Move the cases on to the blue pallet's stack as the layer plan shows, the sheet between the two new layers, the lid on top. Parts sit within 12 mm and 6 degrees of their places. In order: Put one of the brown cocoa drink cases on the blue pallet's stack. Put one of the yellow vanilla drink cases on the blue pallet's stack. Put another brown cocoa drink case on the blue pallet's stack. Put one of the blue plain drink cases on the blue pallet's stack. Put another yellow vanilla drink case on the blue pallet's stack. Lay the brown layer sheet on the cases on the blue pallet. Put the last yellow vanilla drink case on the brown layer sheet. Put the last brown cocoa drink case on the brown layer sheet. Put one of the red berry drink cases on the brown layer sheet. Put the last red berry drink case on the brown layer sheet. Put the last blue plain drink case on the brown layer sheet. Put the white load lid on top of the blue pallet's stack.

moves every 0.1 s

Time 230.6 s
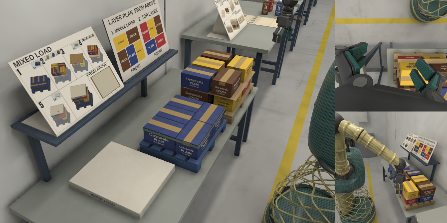C535 R670672682500600500428500430112e741547611

hold
R500498500
R500492500e500492500
R500485499e499484500
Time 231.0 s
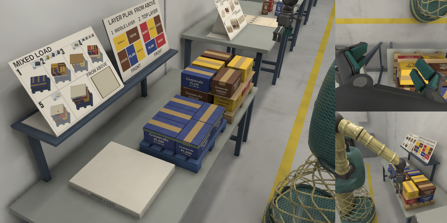C535 R670669682500600500428500430112e741546611

R499478499e500479500
R499474499e501478498
R500474500e501478498
R500477500e500479499
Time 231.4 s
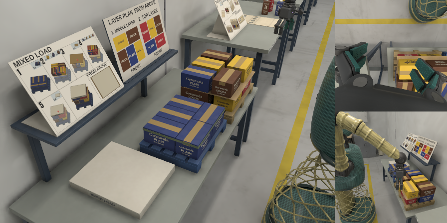C535 R670659682500600500428500430112e741536610

R500480500e500480500
R500481500e500480501
R500479500e500479500
R499478499e500479500
